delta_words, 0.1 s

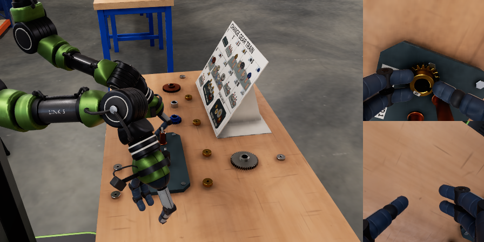R -71 571 551, 0 100 0, -67 0 74, 40, tips 0 -29 145, 12 28 147, -12 28 146. L -111 674 968, 0 100 0, 92 0 38, 21, tips 0 19 129, 12 -20 131, -12 -19 130. Base. Camera 698, -1 53 85, 100 2 0

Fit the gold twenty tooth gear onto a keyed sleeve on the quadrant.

R right 0 open 1t500500500i500500500m500500500 L left 1 up 6 near 2 close 15t500496498i500504499m500503499 B500500500
